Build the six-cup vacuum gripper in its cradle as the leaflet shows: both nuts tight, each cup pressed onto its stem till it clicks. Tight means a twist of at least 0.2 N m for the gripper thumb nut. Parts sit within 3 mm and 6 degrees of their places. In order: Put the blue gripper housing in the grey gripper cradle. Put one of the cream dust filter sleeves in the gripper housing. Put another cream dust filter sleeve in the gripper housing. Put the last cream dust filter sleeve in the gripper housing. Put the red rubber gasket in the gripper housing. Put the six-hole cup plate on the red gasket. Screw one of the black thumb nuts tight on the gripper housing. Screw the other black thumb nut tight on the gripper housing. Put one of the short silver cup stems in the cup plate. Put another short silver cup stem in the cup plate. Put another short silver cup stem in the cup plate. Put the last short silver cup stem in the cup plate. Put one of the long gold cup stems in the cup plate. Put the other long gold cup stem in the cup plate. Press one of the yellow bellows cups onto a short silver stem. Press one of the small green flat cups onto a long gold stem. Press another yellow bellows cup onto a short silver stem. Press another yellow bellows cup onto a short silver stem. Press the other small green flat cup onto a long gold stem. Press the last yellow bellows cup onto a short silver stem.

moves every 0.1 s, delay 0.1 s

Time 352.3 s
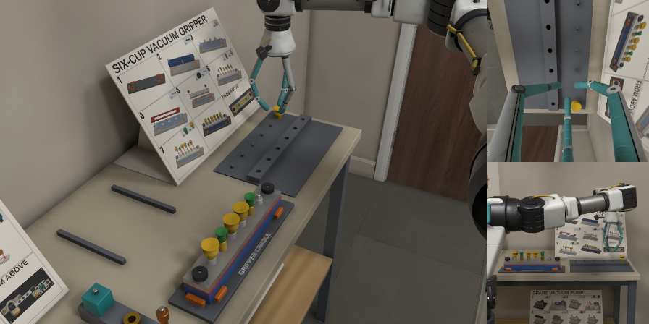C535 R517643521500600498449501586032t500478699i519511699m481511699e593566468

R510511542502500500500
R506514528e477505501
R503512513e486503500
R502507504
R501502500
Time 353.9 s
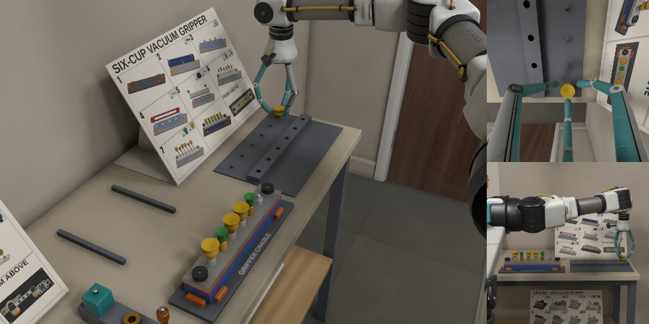C535 R520654534500600500449500586043t500473699i524514699m476514700e586569468

hold
Rt500502500i498499500m503499500
Rt500504500i496498500m504498500
Rm504497500
Rt500504500i497498500m504497500
Rt500504500i497498500m504497500
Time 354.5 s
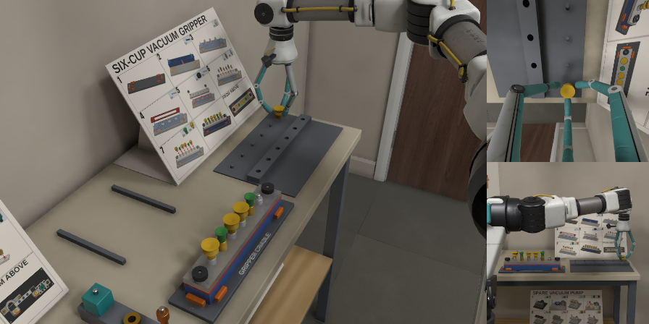C535 R520655534500600500449500586033t500477699i520512699m480511699e586569468

Ri497498500m504498500
Rt500504500i497498500m504498500
Rt500504500i496498500m505498500
R500497496t500501500i498499500m503498499
R499490491t500504499i492496498m508495497
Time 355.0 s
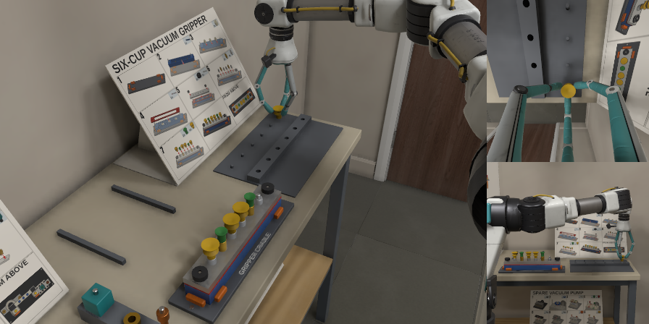C535 R520654534500600500449500586027t500481700i518511700m484510700e586569468

R498483482t500508497i487492495m513492495
R495479465t500510496i486492494m515492494
R493480448i487492495m514493495e524494499
R491483438
R490486433
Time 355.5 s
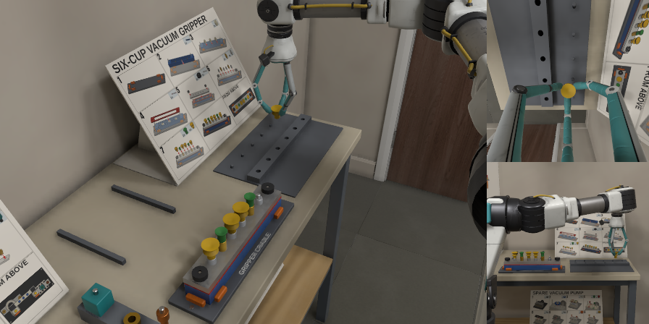C535 R517647518500600501449499586025t500482698i517510699m485508699e596567468

R490488432
R489488432
R490488433e508498499
R489488433e504496500
R490488433e500495500
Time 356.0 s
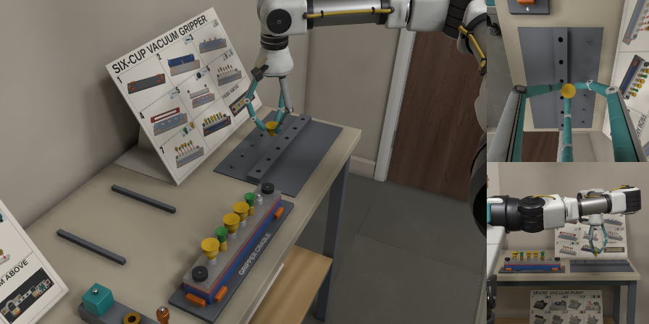C535 R512642488500600501449499586025t500482698i517510699m485508699e602566467

R490489432e496495500
R489488432e493492499
R489488432
R489488433
R490488433t500508498m514495495
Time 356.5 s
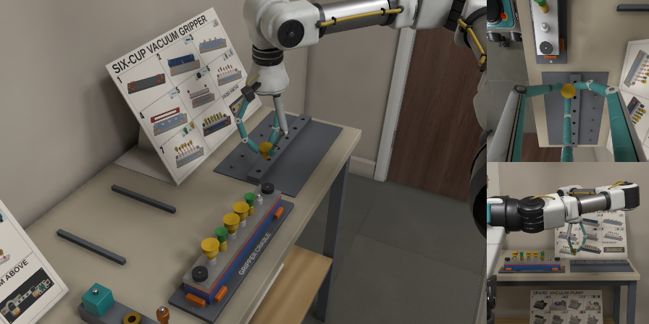C535 R507638461500600501449499586025t500482698i517510699m485508699e600563467

R490489434
R491490437e477486499
R493495448
R495499462
R497503478
